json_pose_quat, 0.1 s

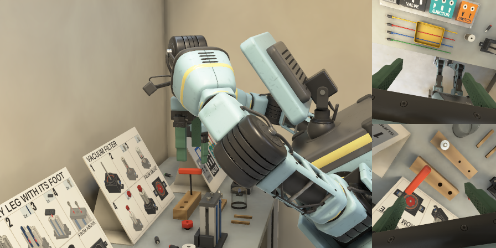R 571 -358 188, 0 0 -100, -81 59 0, 108. L 410 264 386, 0 -1 -100, 0 -100 1, 110. Base. Camera 110 1341 679, 27 -94 -21, -96 -27 -2
{"right": {"position": [0.571, -0.358, 0.188], "rotation": [0.001, -0.455, 0.890, -0.002], "gripper": 0.108}, "left": {"position": [0.410, 0.264, 0.386], "rotation": [0.003, 1.000, 0.000, 0.001], "gripper": 0.110}, "base": [0.000, 0.000, 0.000]}

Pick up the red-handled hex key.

{"right": {"position": [0.583, -0.383, 0.174], "rotation": [0.002, -0.614, 0.789, -0.006]}, "left": {"position": [0.410, 0.263, 0.385]}}
